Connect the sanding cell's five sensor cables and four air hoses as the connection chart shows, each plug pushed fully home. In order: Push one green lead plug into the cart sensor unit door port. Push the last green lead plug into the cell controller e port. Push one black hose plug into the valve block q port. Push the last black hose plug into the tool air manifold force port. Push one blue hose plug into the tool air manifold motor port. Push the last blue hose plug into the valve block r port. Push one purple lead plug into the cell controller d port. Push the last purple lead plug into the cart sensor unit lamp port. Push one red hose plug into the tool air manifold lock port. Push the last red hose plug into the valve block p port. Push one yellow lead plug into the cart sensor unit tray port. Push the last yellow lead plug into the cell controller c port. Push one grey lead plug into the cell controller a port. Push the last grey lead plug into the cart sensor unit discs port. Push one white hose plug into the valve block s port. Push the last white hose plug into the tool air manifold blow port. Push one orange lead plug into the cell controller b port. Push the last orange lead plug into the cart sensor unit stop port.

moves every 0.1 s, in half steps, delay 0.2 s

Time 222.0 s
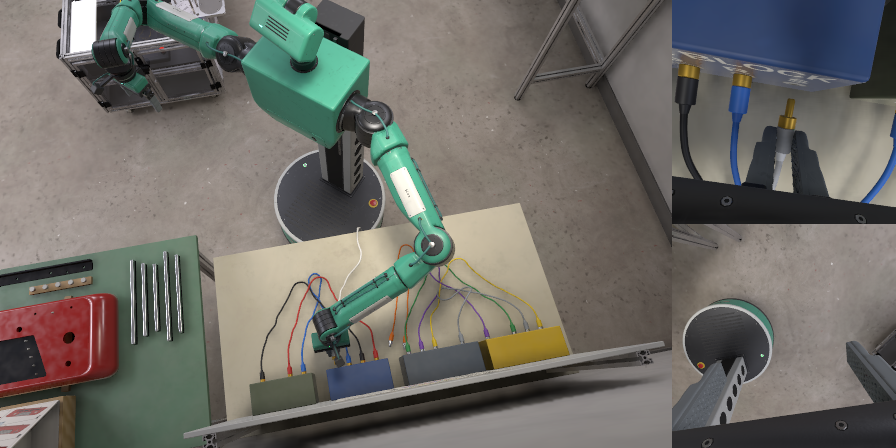C570 R340797465500600501416500554110e330780549 L487873275506596471401501483015e558787337

hold
hold
hold
hold
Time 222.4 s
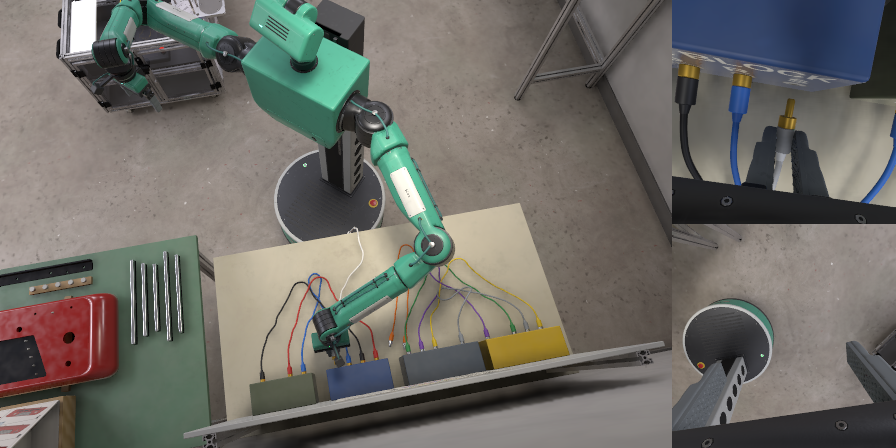C570 R340797465500600501416500554110e330780549 L487873275506596471401501483015e558787337

hold
hold
L502498499
L503498496498498501500
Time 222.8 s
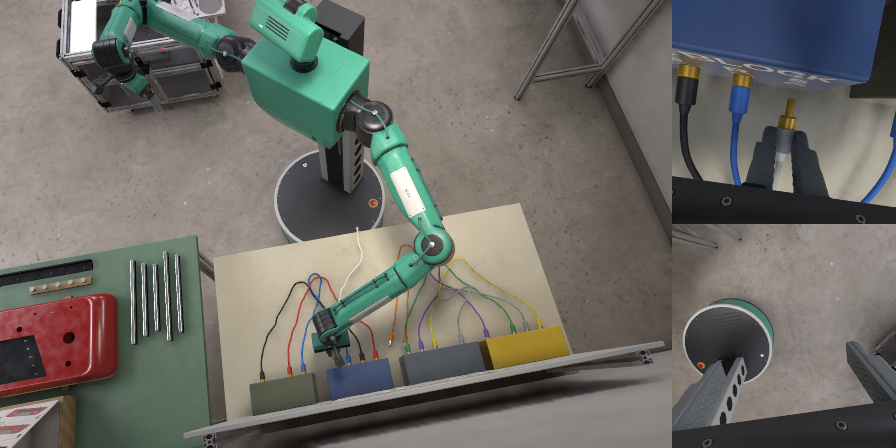C570 R340797465500600501416500554110e330780549 L487873275506596471401501483015e558787337

L503496494
L502494492
L502496492501498502500e491494496
L502498492
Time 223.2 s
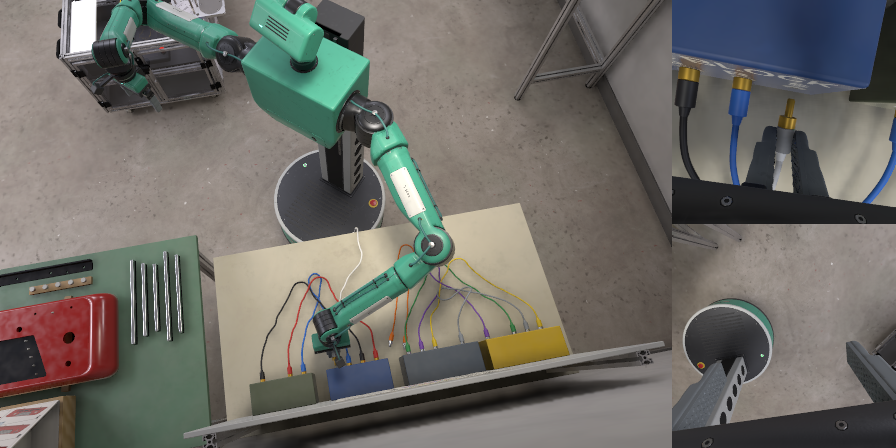C570 R340797465500600501416500554110e330780549 L487873274506595471402500482015e557787337

L503496489
L503496489
L503498489
L505500488
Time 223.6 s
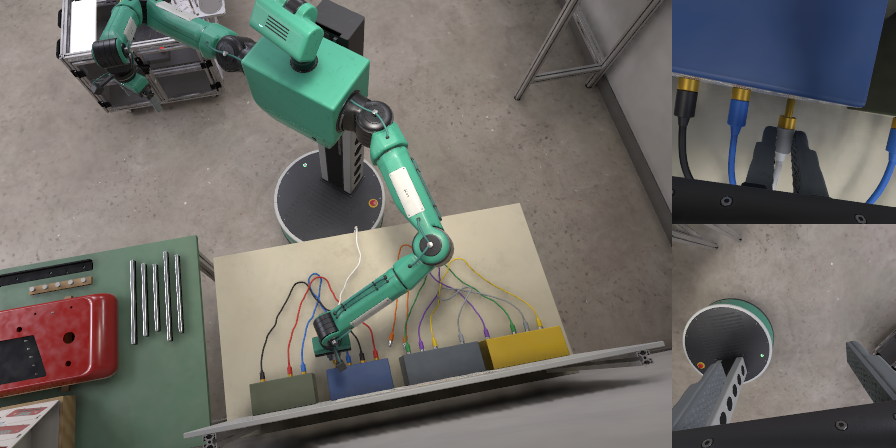C570 R340797465500600501416500554110e330780549 L488873272505596471402500481015e556786337

L505500488
L506500485
L506500485
L506500485497500499500
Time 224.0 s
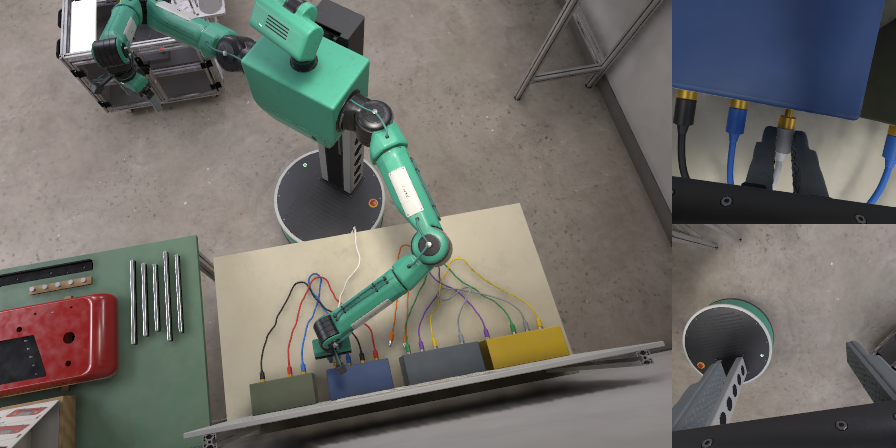C570 R340797465500600501416500554110e330780549 L488872270505596472402500482015e556787336

L506502481
L506502478
L509502475
L507500480
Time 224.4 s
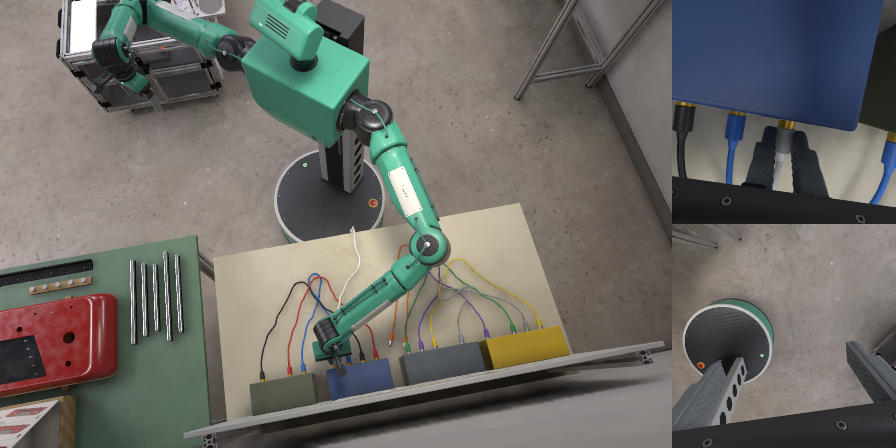C570 R340797465500600500416500554110e329780549 L488872268506596472402500482015e554787336

hold
hold
hold
hold
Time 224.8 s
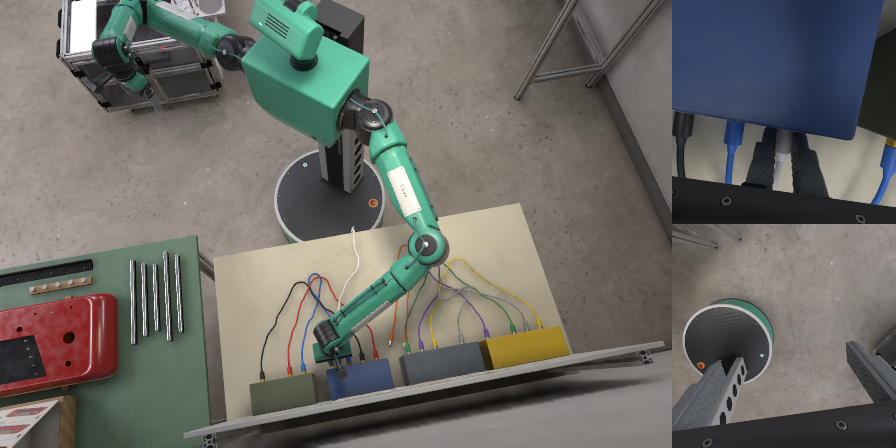C570 R340797466500600500416500554110e329780548 L488872268505596473402500482015e554787336

hold
hold
hold
hold
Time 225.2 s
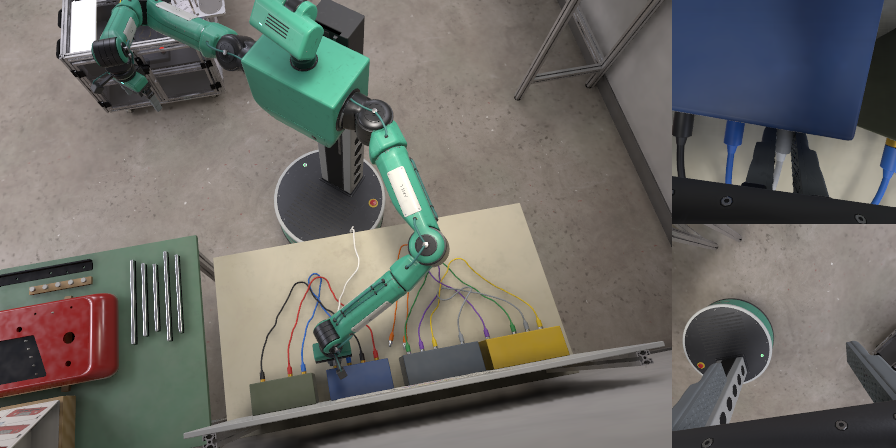C570 R340797465500600500416500554110e329780548 L488872268505596473402501482015e554787336

hold
hold
hold
hold
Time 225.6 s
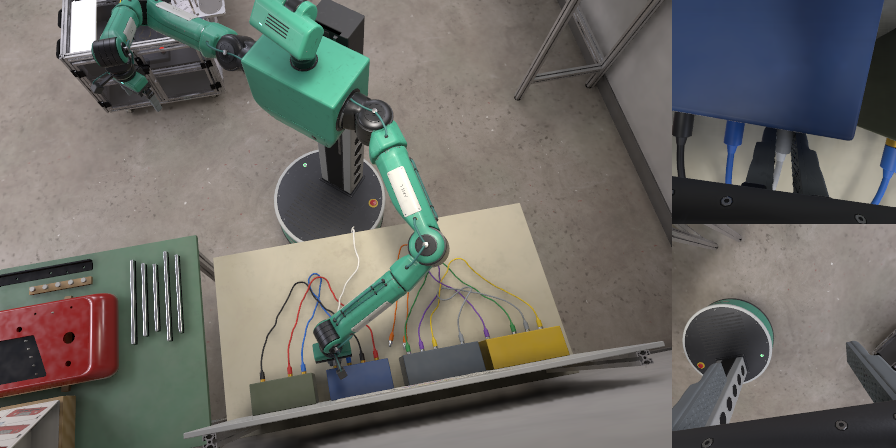C570 R340797465500600500416500554110e329780548 L488872268505596473402501482015e554787336

hold
hold
hold
hold
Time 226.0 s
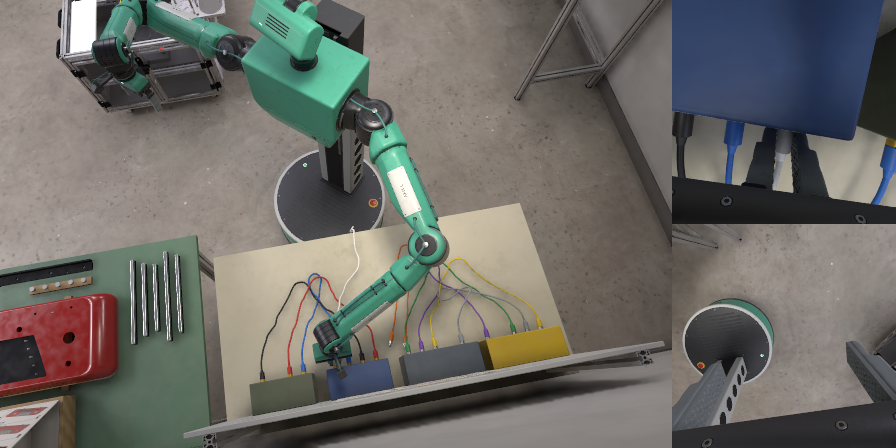C570 R340797465500600500416500554110e329780548 L488872268505596473402501482015e554787336

hold
hold
hold
hold
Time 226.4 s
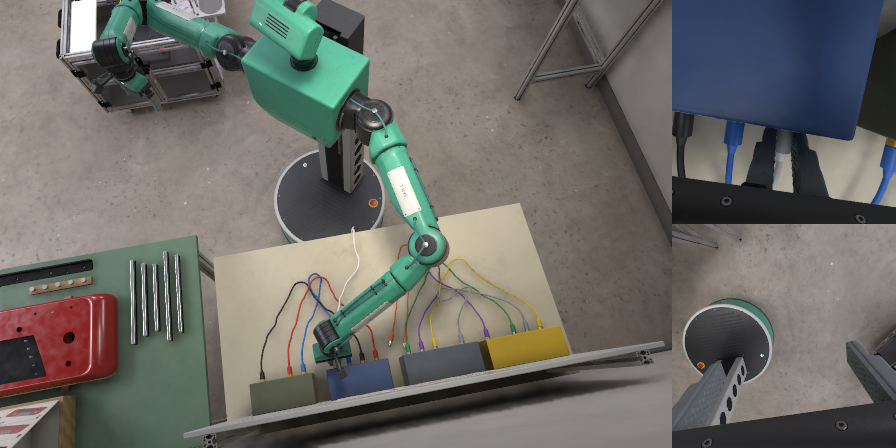C570 R340797465500600500416500554110e329780548 L488872268505596473402501482015e554787336

hold
hold
hold
L505500488
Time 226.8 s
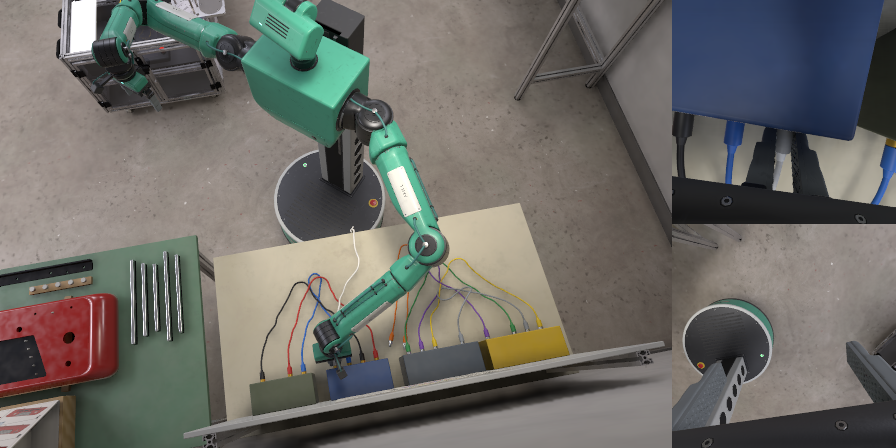C570 R340797465500600500416500554110e329780548 L488872268505596473402501482015e554787336

L503498496494500501511
L502498499
hold
hold
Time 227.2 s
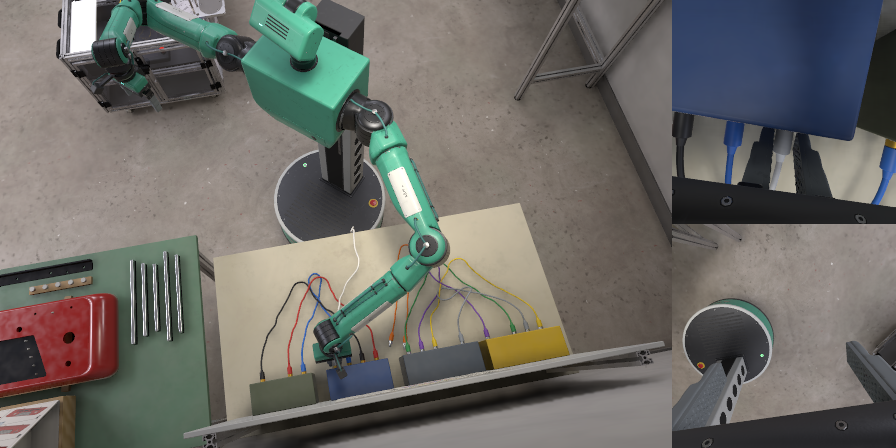C570 R340797464500600501416500554110e329780548 L488872267505596471402500482026e555787336

L501494506
L499486507
L501474513
L500458532500504500500
